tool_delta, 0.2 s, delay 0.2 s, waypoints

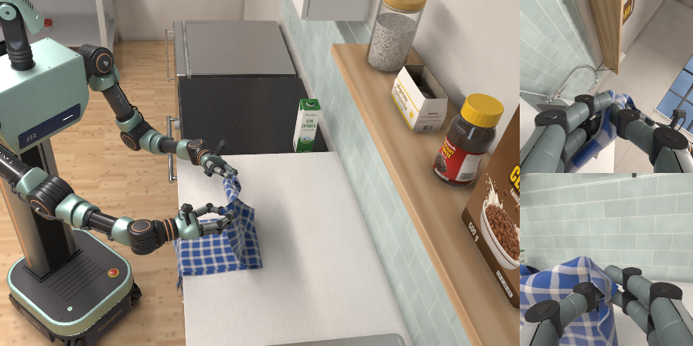R 4 1048 950, 91 0 41, 41 0 -91, 0, tips 0 -7 146, 12 6 148, -12 5 147. L 2 1071 1128, 46 -34 -82, -80 -55 -22, 0, tips 0 7 146, 12 -3 148, -12 -4 146. Camera 2194, 6 68 73, 100 -9 0

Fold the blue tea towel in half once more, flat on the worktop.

R495499493502500500500t500518490i500484493m500485493 L492507495498499499500t500482491i500515492m500511494
